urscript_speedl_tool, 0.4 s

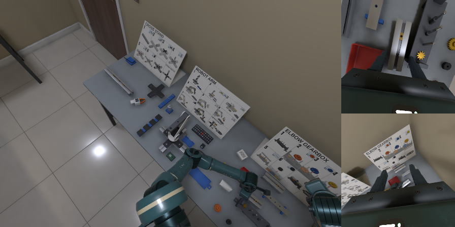R 564 670 49, 61 75 27, 40 0 -92, 60. L 493 1110 64, 28 93 -25, -65 -1 -76, 60. Base. Camera 1158, 5 89 45, 100 -5 0

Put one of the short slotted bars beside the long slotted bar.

speedl(in_tool([0.000, 0.000, 0.000, 0.00, 0.00, 0.00]), a=5) # right
rq_move(115) # right
speedl(in_tool([0.046, -0.011, -0.096, -0.09, 0.07, -0.01]), a=5) # left
rq_move(117) # left
set_base([0.001, -0.001, -0.001])
